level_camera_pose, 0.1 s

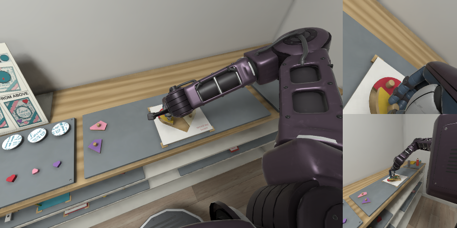R -12 471 359, -1 100 0, -22 0 98, 4, tips 12 29 105, 20 46 105, 5 46 106, -8 36 48, -18 35 43. Base. Head -22 52. Camera 528, 0 79 61, 100 0 0
R497618340499600500478500598004t500500500i500500500m500500500r500500500l500500500 B500500500 E500500

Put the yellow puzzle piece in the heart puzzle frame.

R497619340499600500478500598000t500508498i499496498m500496498
